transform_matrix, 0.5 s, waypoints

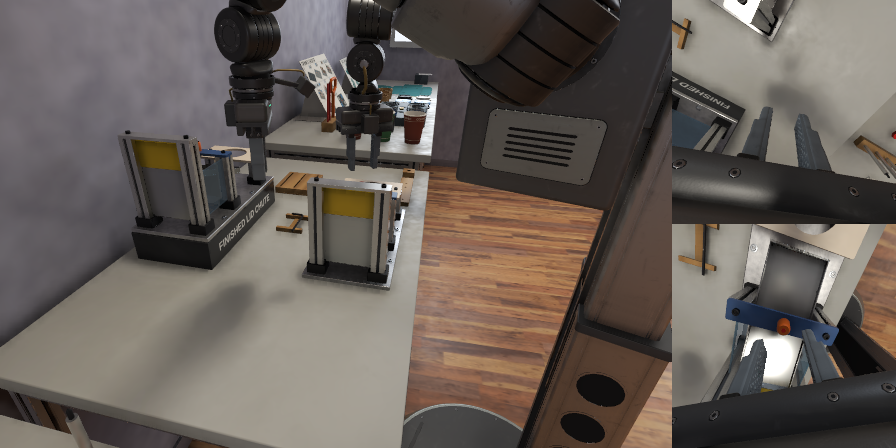R 395 -66 1013, 0 0 -100, -68 -74 0, 41. L 460 190 1066, 0 0 -100, -60 80 0, 26. Base. Camera 13 666 1301, 46 -75 -47, -85 -53 1
right matrix: 0.736 -0.677 -0.003 0.395 -0.677 -0.736 -0.003 -0.066 0.000 0.004 -1.000 1.013; gripper: 0.041
left matrix: -0.803 -0.595 0.004 0.460 -0.595 0.803 0.000 0.190 -0.003 -0.002 -1.000 1.066; gripper: 0.026
base: 0.000 0.000 0.000

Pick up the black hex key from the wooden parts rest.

right matrix: 0.736 -0.677 -0.003 0.394 -0.677 -0.736 -0.003 -0.066 0.000 0.004 -1.000 1.012
base: 0.000 0.000 -0.097
